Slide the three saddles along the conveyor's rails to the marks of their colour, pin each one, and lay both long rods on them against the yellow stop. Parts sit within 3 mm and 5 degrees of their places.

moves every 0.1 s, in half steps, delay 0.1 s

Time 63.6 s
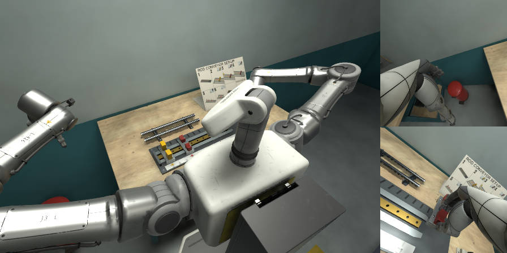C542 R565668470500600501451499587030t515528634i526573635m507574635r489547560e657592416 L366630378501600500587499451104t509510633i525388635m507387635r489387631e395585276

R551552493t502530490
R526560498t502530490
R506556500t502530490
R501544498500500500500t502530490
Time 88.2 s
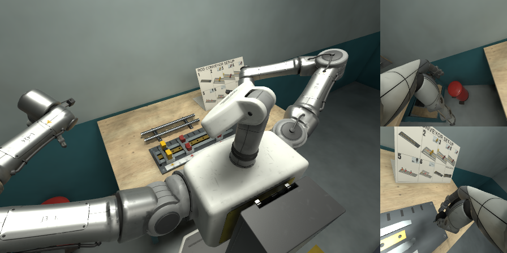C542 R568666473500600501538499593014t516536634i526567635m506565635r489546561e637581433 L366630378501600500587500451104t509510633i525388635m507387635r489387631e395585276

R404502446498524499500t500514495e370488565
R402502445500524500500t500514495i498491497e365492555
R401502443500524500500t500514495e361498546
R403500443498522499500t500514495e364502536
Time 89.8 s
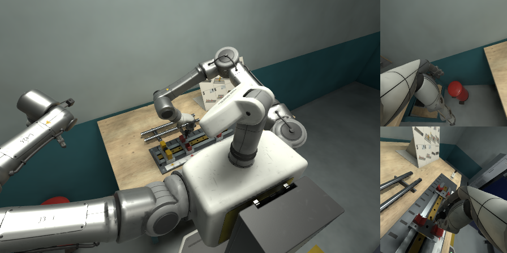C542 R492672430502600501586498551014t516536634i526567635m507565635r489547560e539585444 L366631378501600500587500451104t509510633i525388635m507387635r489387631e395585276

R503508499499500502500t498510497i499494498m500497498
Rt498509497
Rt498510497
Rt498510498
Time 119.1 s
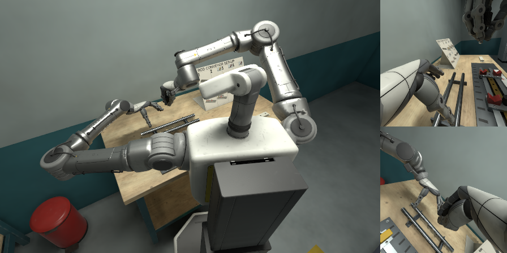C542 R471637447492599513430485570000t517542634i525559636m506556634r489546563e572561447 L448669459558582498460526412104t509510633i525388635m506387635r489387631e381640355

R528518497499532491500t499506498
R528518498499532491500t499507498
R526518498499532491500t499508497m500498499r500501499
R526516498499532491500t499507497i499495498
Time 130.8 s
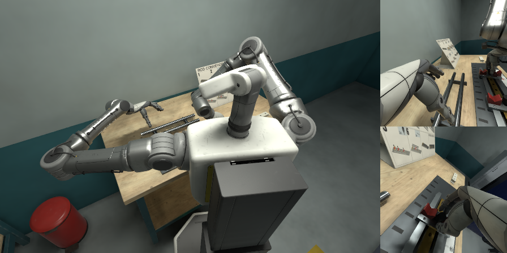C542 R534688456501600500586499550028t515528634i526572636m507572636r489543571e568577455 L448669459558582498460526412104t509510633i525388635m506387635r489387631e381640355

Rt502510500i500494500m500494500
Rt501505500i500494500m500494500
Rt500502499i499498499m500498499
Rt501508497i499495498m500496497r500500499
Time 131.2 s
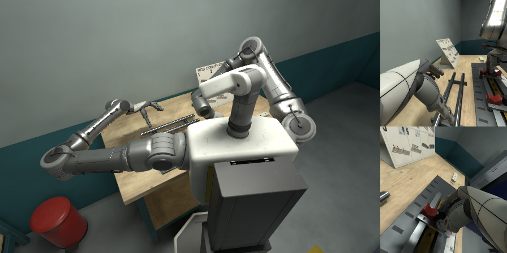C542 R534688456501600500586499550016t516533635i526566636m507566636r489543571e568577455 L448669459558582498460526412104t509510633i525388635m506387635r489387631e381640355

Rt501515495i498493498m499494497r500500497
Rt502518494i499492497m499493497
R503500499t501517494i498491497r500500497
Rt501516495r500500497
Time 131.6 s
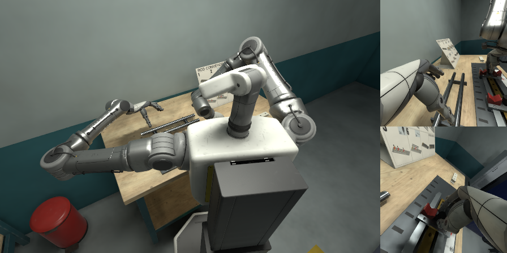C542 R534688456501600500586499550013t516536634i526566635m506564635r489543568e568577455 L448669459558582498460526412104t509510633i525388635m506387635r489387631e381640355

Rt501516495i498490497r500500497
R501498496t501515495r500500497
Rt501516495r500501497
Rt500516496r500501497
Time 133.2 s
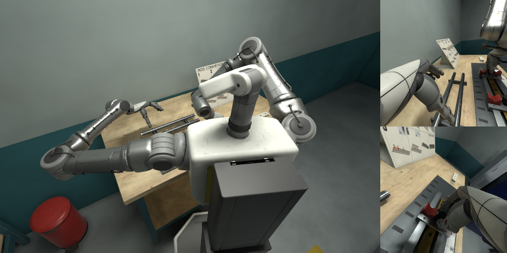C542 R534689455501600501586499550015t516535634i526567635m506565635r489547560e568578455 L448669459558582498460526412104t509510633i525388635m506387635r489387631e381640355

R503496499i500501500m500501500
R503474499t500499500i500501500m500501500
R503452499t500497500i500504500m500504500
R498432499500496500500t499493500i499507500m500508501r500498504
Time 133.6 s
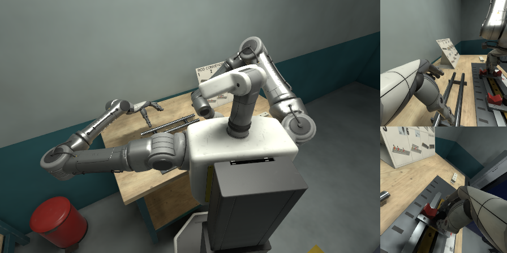C542 R534686456501600500586499551018t516533634i526569636m506566635r489547560e570574454 L448669459558582498460526412104t509510633i525388635m506387635r489387631e381640355

R491426501500492500500t499491500i499509500m500510501r500497507e516450478
R476446503500482500500i500506500r500497507e500462481
R461472502500474500500m501504500r500499506e483482486
R453490504500466500500t500499500r500500504
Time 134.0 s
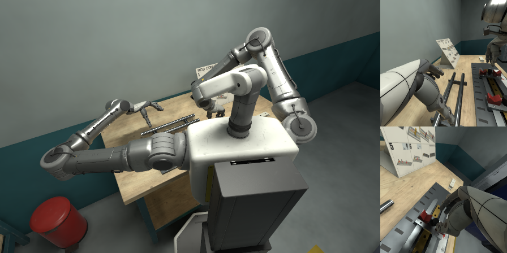C542 R530673456500600500581499558036t514525634i526577636m506576636r489544567e571566450 L448669459558582498460526412104t509510633i525388635m506387635r489387631e381640355

R448496506500462500500r500500503
R446498506499460502500
R448498504501460503500r500500501
R448498504501460503500
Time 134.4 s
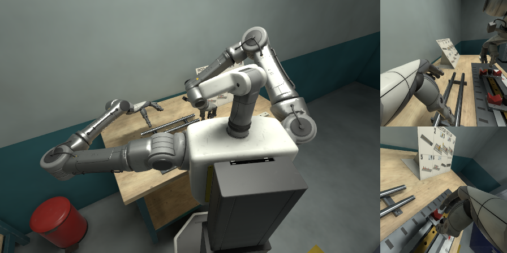C542 R520673458501600500565500576037t514524634i526577636m507577636r489543571e567566449 L448669459558582498460526412104t509510633i525388635m506387635r489387631e381640355

R448498504502460501500
R448498504502462501500
R449498502501462503500
R449500502499460502500
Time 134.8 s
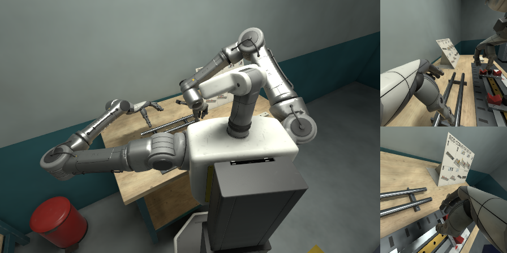C542 R509673459501600500541499591037t514524634i526577636m507577636r489544571e562567448 L448669459558582498460526412104t509510633i525388635m506387635r489387631e381640355

R449500502499460502500e484506497
R446500504501460503500
R446498506501460503500
R448498506499460502500
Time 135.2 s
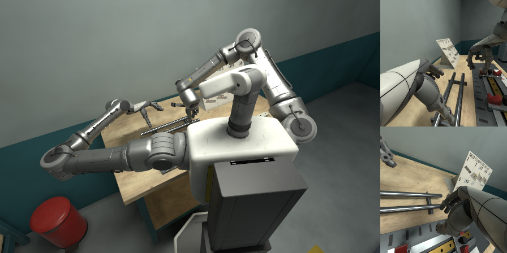C542 R496673460500600501509499600037t514524634i526577636m507577636r489544571e559568447 L448669459558582498460526412104t509510633i525388635m506387635r489387631e381640355

R450498505499460502500
R448498506501460503500
R446498506501460503500
R446498506499462502500
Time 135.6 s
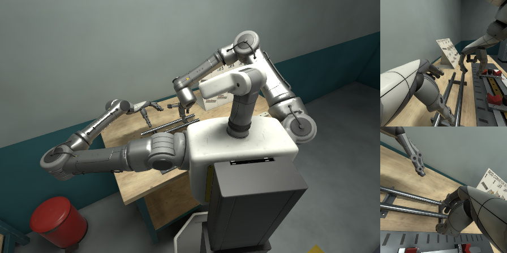C542 R484673462501600500480500598037t514524634i526577636m507577636r489544571e558571448 L448669459558582498460526412104t509510633i525388635m506387635r489387631e381640355

R449498507499462502500
R454506506501464503500
R461516504501470503500
R476528503499482502500
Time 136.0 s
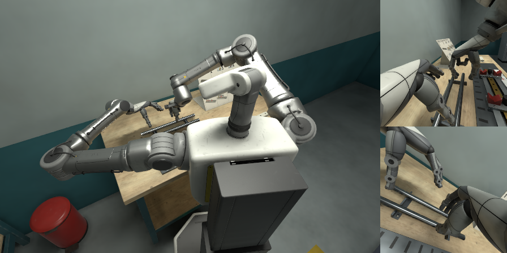C542 R473674463501600501455500589037t514524634i526577636m507577636r489544571e557576450 L448669459558582498460526412104t509510633i525388635m506387635r489387631e381640355

R489534501499492502500
R499524497
hold
hold
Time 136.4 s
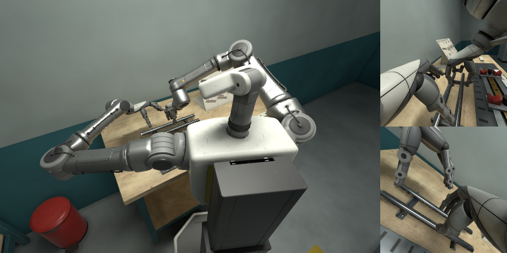C542 R471679464500600500450500586037t514524634i526577636m507577636r489544571e555579451 L448669459558582498460526412104t509510633i525388635m506387635r489387631e381640355

hold
hold
R503500499t499496500i500506501m500503500r500499502
Rt497485501i500517502m500512501r499499517
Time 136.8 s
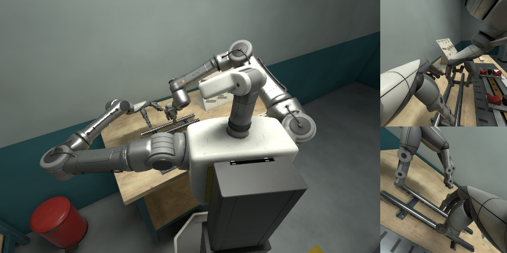C542 R471679464500600500450500587038t514524634i526578636m507578636r489543572e555580451 L448669459558582498460526412104t509510633i525388635m506387635r489387631e381640355

Rt496474500i499528500m500524501r498515545
Rt495471498i499528498m499530500r498547557
Rr499563542
Rt498489498m500513498r501555516
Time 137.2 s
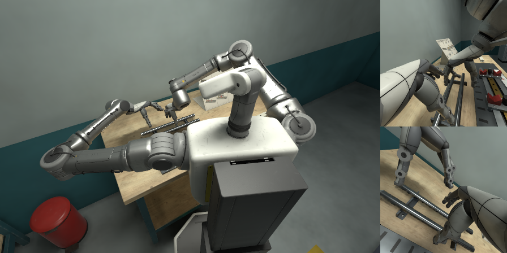C542 R471679464500600500450500587099t509494634i525610635m506608636r487583631e555580451 L448669459558582498460526412104t509510633i525388635m506387635r489387631e381640355

Rm500505499r502525501
Rr501512498
Rt501505501i500496501m500498500r500501499
R503506497t501509501i500493501m500494500r500496499
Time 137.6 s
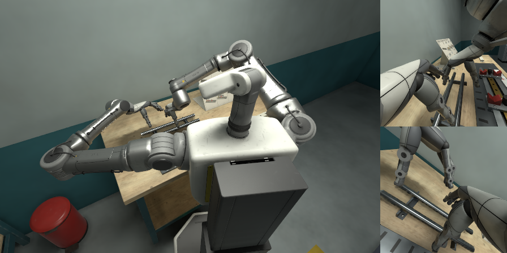C542 R471679464500600500450500587104t509490633i525612635m506613635r489610632e555580451 L448669459558582498460526412104t509510633i525388635m506387635r489387631e381640355

R503514497t502511500i500490500m500490500r500491500
R504518499t502511500i500489500m500489500r500489500
R504518501t502510500i500490499m500489500r500489500
R503518499t502510500i500490500m500489500r500489500
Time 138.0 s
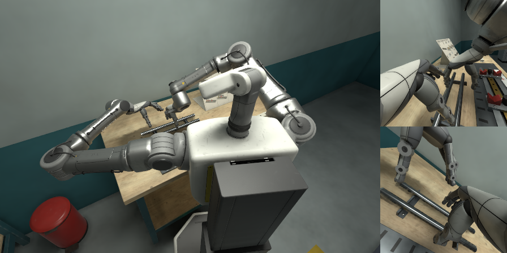C542 R471683464500600500450500587081t511503634i525599636m506601635r489600632e555581452 L448669459558582498460526412104t509510633i525388635m506387635r489387631e381640355

R503518497t502511500i500490500m500489500r500489500
R505516497500498500500t502511500i500489500m500489500r500489500
R505516497t502511500i500489500m500489500r500489500
R503518497t501509500i500494500m500489500r500495500e490510499
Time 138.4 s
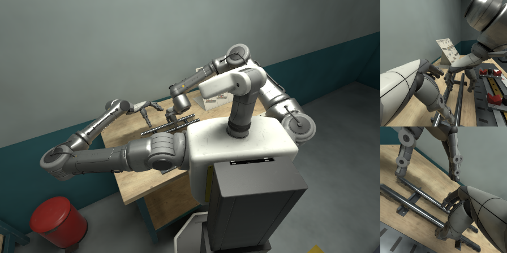C542 R471687464500600500449500586051t513517634i525584635m506586635r489584632e554584453 L448669459558582498460526412104t509510633i525388635m506387635r489387631e381640355

R503518497t500502500i500495500m500495500r500495500
R503516497t500502500i500496500m500496500r500497500
R503518497t500499500i500499500m500499500r500497500
R503524497t500505500i500497500m500498500
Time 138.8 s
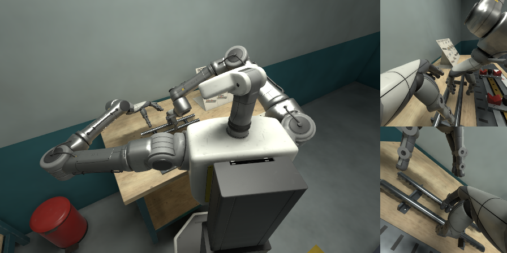C542 R471691463500600500449500586042t514521634i525579635m506579635r489580632e552586452 L448669459558582498460526412104t509510633i525388635m506387635r489387631e381640355

R503530497t500501500i500499500
R503534497t500502500
R503532499
R503518499
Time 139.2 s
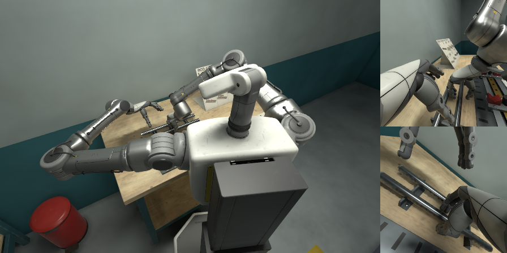C542 R471698463500600500449500586038t514523634i525578635m506578635r489579632e550591453 L448669459558582498460526412104t509510633i525388635m506387635r489387631e381640355

R503506497
hold
Rm500501500
R503498499t500501500i500498500m500498500r500497500 L501496498499498502500
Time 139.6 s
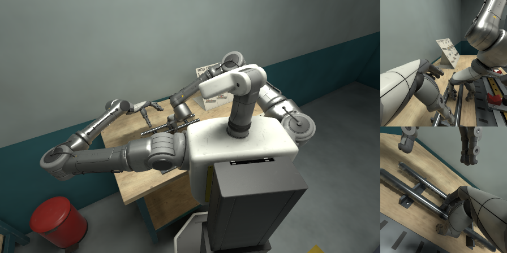C542 R472699463500600500449500586038t514523634i525578635m506577635r489579632e550592453 L448669459558582498460526412104t509510633i525388635m506387635r489387631e381640355

R503500499t501504500i500495500m500495500r500494500 L492490498499492504500
L482480496496486507500
Rt501504500i500495500m500495500r500494500 L468470496493478510500
Rt501503500i500495500m500495500r500494500 L458464495491470514500
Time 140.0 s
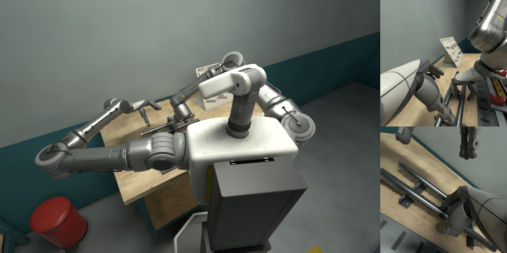C542 R472700463500600500449500586029t515527634i525573635m506572635r489573632e550592453 L443666459554584501467522408104t509510633i525388635m506387635r489387631e380631352

Rt501503500i500495500m500495500r500494500 L454460493491468516500
Rt501503500i500495500m500495500r500494500 L455460496491468516500
Rt501504500i500495500m500495500r500499500 L457460497491468516500
Ri500495500m500495500 L454460498491468516500
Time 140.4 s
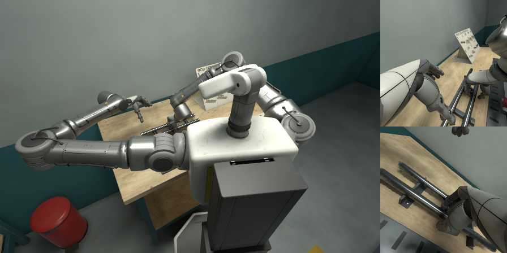C542 R472700463500600500449500586020t515531634i525567636m506567635r489568632e550592453 L433658459543590506488512401104t509510633i525388635m506387635r489387631e381609347

Rt501504500i500494500m500498500r500500499 L455460496491468514500
Rt501504501i500499500m500501500 L454460493491468514500
R501498496t501504500m500501499 L454460493491468516500
Rt501504500 L456460494488468517500
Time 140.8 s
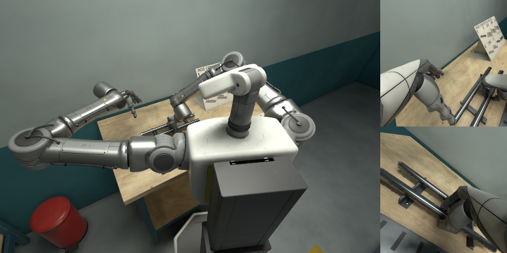C542 R472700463500600500449500586015t516535634i525565636m506566636r489568631e550592453 L424652459534594509508506401104t509510633i525388635m506387635r489387631e381608344

Rt501505500 L457458497488468517500
L454458498491468516500
Rt500500499i499497499 L454460498491468516500
Rt501509496i499492497m500497499r500498499 L453460495488468517500
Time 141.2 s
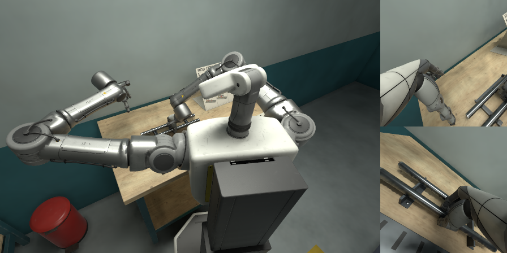C542 R472700463500600500449500586012t516538635i525566636m506567635r489569631e550592453 L412643459520598508533501406104t509510633i525388635m506387635r489387631e382602345

Rt502518493i498487496m500494498r500497499 L453460495488466517500
Rt502524490i498485494m500493497r500496499 L453460497491468516500
Rt502523491i498486495 L453458497491468516500
R503490499t502521492 L456460494489470515500
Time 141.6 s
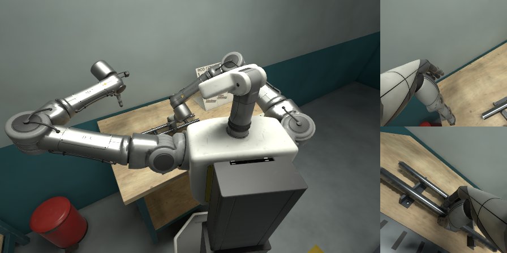C542 R472700463500600500449500586007t517541633i525563635m507564634r489567631e550592453 L403636458510599505552499415104t509510633i525388635m506387635r489387631e384595348

R503476499t501521492r500496499 L466468493491476514500
R500460500t501521492 L477478495494482511500
R501450498t501521492 L489486494
R503448497t501521492
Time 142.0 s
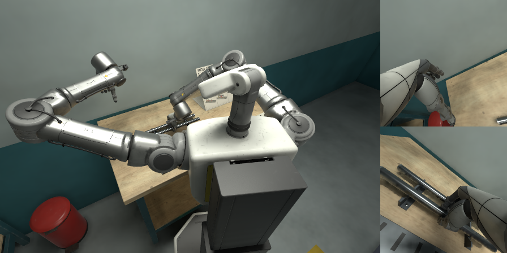C542 R471696463500600500449500586006t517541633i525563635m507564634r489567631e550590453 L396630458501600501565500424104t509510633i525388635m506387635r489387631e387587351

R503462497t501521492
Rt501521491
Rt501520492
Rt501521492
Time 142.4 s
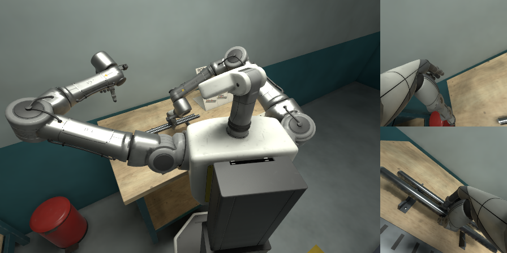C542 R471691463500600500449500586007t517541633i525563635m507564634r489567631e552586453 L395630458501600500565500424104t509510633i525388635m506387635r489387631e387586352

R503486499t501520492
R503466497t501521492
R506444496t501521491
R515422492t501521491
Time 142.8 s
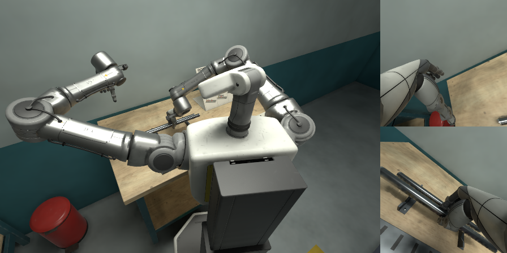C542 R472687463500600500449500586007t517541633i525563635m507564634r489567631e554583452 L395630458501600500565500424104t509510633i525388635m506387635r489387631e387586352

R530416485t501520492r500496498
R555428472t500520492
R581454459t500520492
R594474450t500520492r500496499e552456496
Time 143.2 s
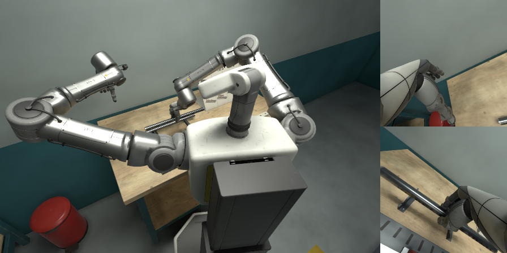C542 R482674458499600500449499586006t517541633i525564635m507564634r489567631e564571451 L395630458501600500565500424104t509510633i525388635m506387635r489387631e387586352

R598484445t500520492e548464494
R599490441t500520492e548470494
R594492442t500520492e545478496
R574494454t500520492e533484496
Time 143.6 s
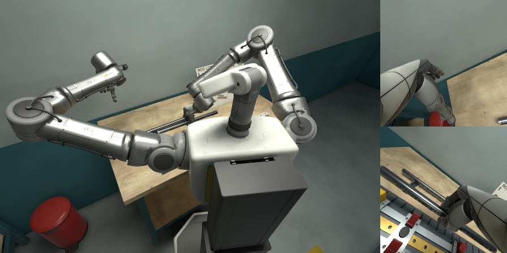C542 R501673447499600501449499586006t517541633i525563635m507564634r489567631e575564450 L395630458501600500565500424104t509510633i525388635m506387635r489387631e387586352

R552496470t500520492r500495498e520492496
R526496485t500520492e509498497
Rt500520492e501500498
Rt500520492r500496499
